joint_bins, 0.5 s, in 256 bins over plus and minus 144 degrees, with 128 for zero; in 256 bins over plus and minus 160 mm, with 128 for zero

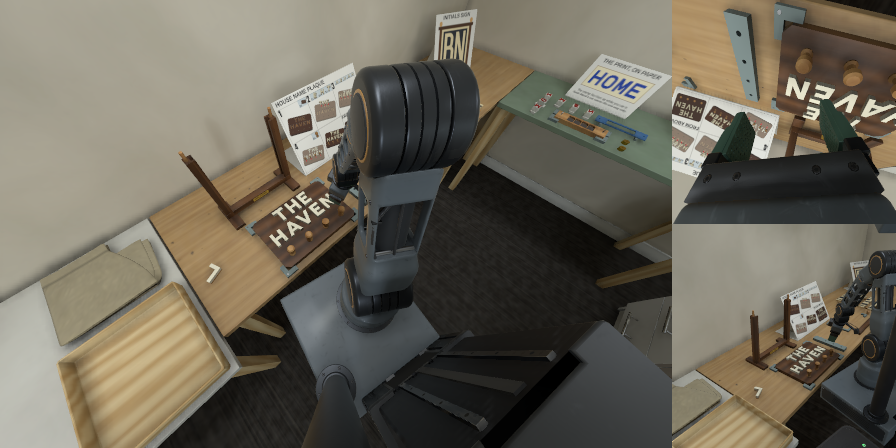R joints 21 7 141 0 10 127, 389 -126 914, 35 -13 -93, -47 83 -30, 80. Torso joints 486. Base. Head -31 60. Camera -3 132 1497, 43 -26 -87, -52 -86 0

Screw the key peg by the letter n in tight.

done
